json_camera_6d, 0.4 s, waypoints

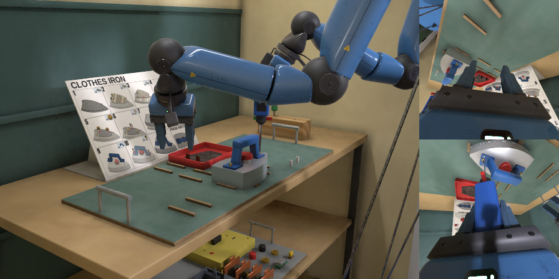R 134 -120 1232, -52 80 29, -15 25 -96, 46. L -76 6 1037, 4 77 64, -99 -4 11, 55. Base. Camera 427, 1 -97 -26
{"right": {"position": [0.134, -0.120, 1.232], "rotation": [0.839, 0.545, 0.017, -0.146, 0.255, -0.956], "gripper": 0.046}, "left": {"position": [-0.076, 0.006, 1.037], "rotation": [-0.106, 0.639, -0.762, -0.993, -0.035, 0.109], "gripper": 0.055}, "base": [0.000, 0.000, 0.000]}

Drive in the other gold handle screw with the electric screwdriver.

{"right": {"position": [0.134, -0.130, 1.230], "rotation": [0.847, 0.532, 0.008, -0.148, 0.251, -0.957], "gripper": 0.036}, "left": {"position": [-0.078, 0.007, 1.038], "rotation": [-0.105, 0.638, -0.762, -0.993, -0.033, 0.109], "gripper": 0.055}, "base": [0.000, 0.000, 0.000]}
